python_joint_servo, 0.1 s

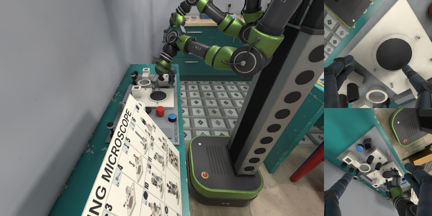R joints 20 -20 141 9 -78 -162, 390 -264 1024, 17 30 -94, -87 49 0, 109, tips 0 -64 145, 12 63 147, -12 63 147. L joints -44 5 91 -39 -87 -94, 443 -36 856, 5 -8 -100, 74 67 -2, 101, tips 0 60 145, 12 -58 147, -12 -58 147. Torso joints 714. Base. Camera 394 696 1279, 6 -78 -62, -100 -6 -2
right.servo_j([0.344, -0.342, 2.455, 0.160, -1.359, -2.821])
right.gripper.move(0.109)
right.move_thumb(0.000, -0.064, 0.145)
right.move_index(0.012, 0.063, 0.147)
right.move_middle(-0.012, 0.063, 0.147)
left.servo_j([-0.763, 0.084, 1.581, -0.672, -1.526, -1.632])
left.gripper.move(0.101)
left.move_thumb(0.000, 0.060, 0.145)
left.move_index(0.012, -0.058, 0.147)
left.move_middle(-0.012, -0.058, 0.147)
torso.move(0.714)
base.move(0.000, 0.000, 0.000)

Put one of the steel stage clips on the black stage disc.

right.gripper.move(0.110)
right.move_index(0.012, 0.063, 0.146)
right.move_middle(-0.012, 0.063, 0.146)
left.servo_j([-0.895, 0.101, 1.570, -0.672, -1.658, -1.333])
